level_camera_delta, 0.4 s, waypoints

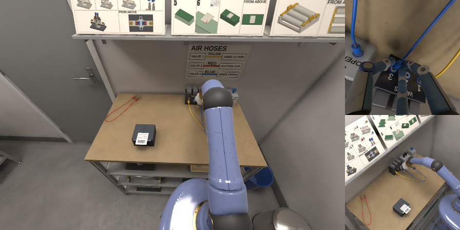R 199 648 722, 2 87 50, -100 0 4, 11, tips 0 -26 147, 7 3 148, -7 3 148. Base. Camera 695, 0 73 68, 100 0 0

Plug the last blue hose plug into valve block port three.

R500500503500500500506t500524488i470484474m531483473 B500500500
